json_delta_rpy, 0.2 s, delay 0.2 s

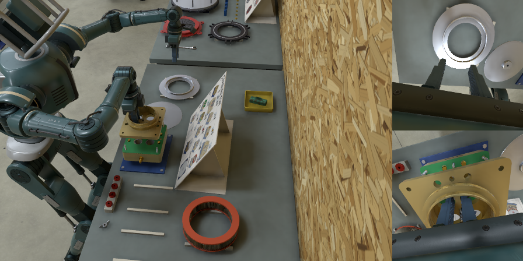R 388 -18 1001, 8 0 -100, -2 100 0, 14. L 457 472 972, 0 -18 -98, 2 -98 18, 43. Base. Camera 769 -1126 2019, -10 72 -68, 99 12 -1

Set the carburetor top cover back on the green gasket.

{"right": {"position": {"x": -0.1, "y": 0.0, "z": -8.9}, "grip": 0.00}}
